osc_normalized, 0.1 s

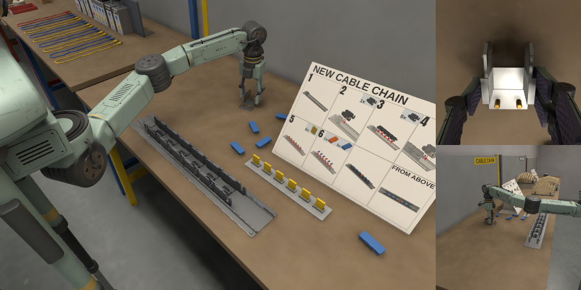R 895 51 36, 0 0 -100, 31 -95 0, 58. Base. Camera 182 -585 643, 47 57 -67, 75 -67 -4

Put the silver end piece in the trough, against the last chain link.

[0.000, 0.001, 0.007, 0.000, 0.000, 0.000, 0.20, 0.000, 0.000, 0.000]
